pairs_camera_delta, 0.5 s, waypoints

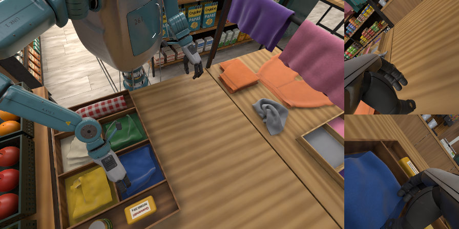R -180 228 555, -5 64 77, 60 63 -49, 48, tips 15 15 125, 21 79 125, 4 78 125. L 93 -198 753, 3 59 81, -70 -56 43, 31, tips 15 -24 124, 21 -70 125, 4 -70 125. Base. Camera 1379, 4 -53 -85

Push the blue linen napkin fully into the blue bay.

R: position x=+0 y=+2 z=+3 grip=-1 thumb thumb_x=+0 thumb_y=+0 thumb_z=+0 index index_x=+0 index_y=+0 index_z=+0 middle middle_x=+0 middle_y=+0 middle_z=+0 | L: rotation rx=+0.0 ry=-0.4 rz=-0.6 grip=-1 thumb thumb_x=+0 thumb_y=+0 thumb_z=+0 index index_x=+0 index_y=+0 index_z=+0 middle middle_x=+0 middle_y=+0 middle_z=+0 | base forward=+0 left=+0 turn_left=+0.0
